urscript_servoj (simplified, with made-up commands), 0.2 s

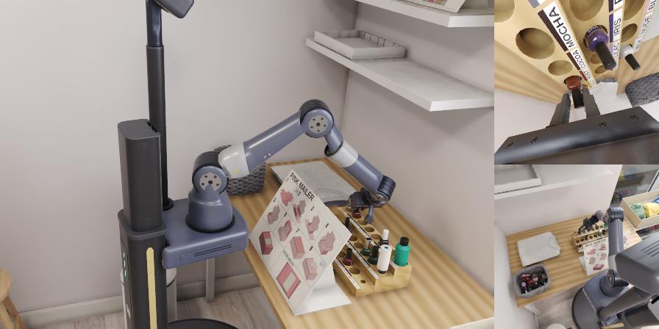R joints 24 63 66 47 67 -121, 611 -81 125, 20 65 -73, -95 31 2, 26. Torso joints 534. Base. Camera -482 -1271 1034, 42 80 -44, 89 -45 4
servoj([0.4221, 1.0972, 1.1493, 0.8287, 1.1699, -2.1198])
rq_move(195)
set_torso([0.534])
set_base([0.000, 0.000, 0.0000])

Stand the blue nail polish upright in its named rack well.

servoj([0.4289, 1.0787, 1.1499, 0.8206, 1.1856, -2.1095])
